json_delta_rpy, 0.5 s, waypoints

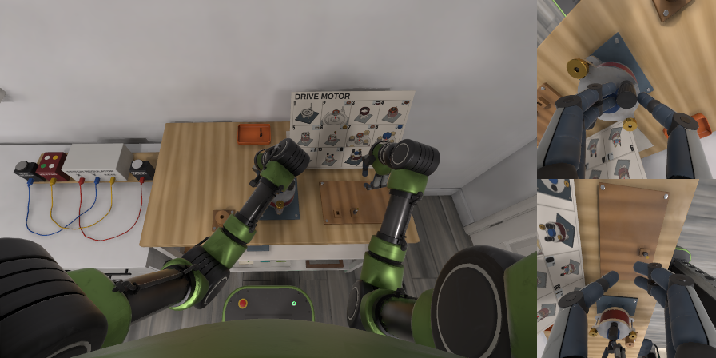R 477 -314 1041, 0 0 -100, -98 -22 0, 20, tips 0 -19 145, 12 18 146, -12 18 147. L 488 0 992, 0 0 -100, 63 77 0, 29, tips 0 24 145, 12 -22 147, -12 -22 147. Base. Head 0 62. Camera 98 -1 1755, 47 0 -88, 0 -100 0

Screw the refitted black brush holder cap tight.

{"right": {"position": {"x": 0.2, "y": -0.1, "z": -0.1}, "thumb": {"thumb_x": 0.0, "thumb_y": -0.1, "thumb_z": 0.0}, "index": {"index_x": 0.0, "index_y": -0.5, "index_z": -0.4}, "middle": {"middle_x": 0.0, "middle_y": 0.5, "middle_z": 0.0}}, "left": {"position": {"x": 0.0, "y": -0.1, "z": 0.0}, "rotation": {"roll": 0.0, "pitch": 0.1, "yaw": -0.1}, "grip": 0.05, "thumb": {"thumb_x": 0.0, "thumb_y": -6.6, "thumb_z": -0.6}, "index": {"index_x": 0.0, "index_y": 9.4, "index_z": -1.3}, "middle": {"middle_x": 0.0, "middle_y": 8.0, "middle_z": -0.7}}, "base": {"forward": 0.0, "left": 0.1, "turn_left": 0.0}}
